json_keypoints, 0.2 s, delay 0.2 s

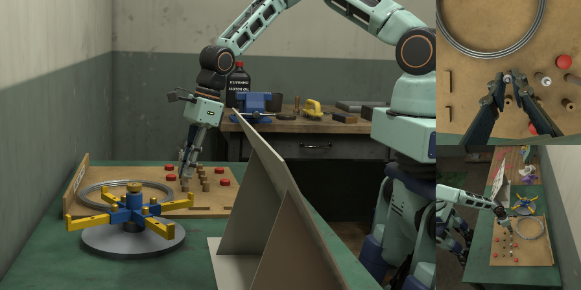R 567 -105 918, 24 8 -97, 31 -95 0, 14. Base. Camera 640 1147 1249, -12 -97 -21, -99 11 4
{"arm": {"points": [537.7, -114.4, 1034.4, 561.5, -88.9, 918.4, 572.0, -120.9, 918.4]}, "base": [0.0, 0.0, 0.000]}

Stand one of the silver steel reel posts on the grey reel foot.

{"arm": {"points": [537.5, -114.2, 1041.3, 562.6, -92.3, 925.3, 570.9, -117.5, 925.4]}, "base": [-0.1, -0.1, 0.000]}
